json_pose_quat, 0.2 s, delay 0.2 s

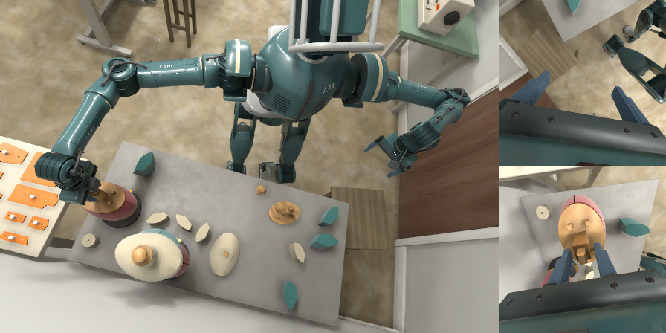R 395 -625 1010, 0 0 -100, -99 14 0, 38. L 280 310 1043, 0 0 -100, -80 -59 0, 106. Base. Camera 604 -281 1835, -34 15 -93, 2 99 15
{"right": {"position": [0.395, -0.625, 1.010], "rotation": [0.000, 0.655, -0.755, 0.000], "gripper": 0.038}, "left": {"position": [0.280, 0.310, 1.043], "rotation": [0.000, -0.893, 0.451, 0.000], "gripper": 0.106}, "base": [0.000, 0.000, 0.000]}

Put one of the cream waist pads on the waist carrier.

{"right": {"position": [0.397, -0.605, 1.070], "rotation": [0.000, 0.652, -0.758, 0.000], "gripper": 0.069}}
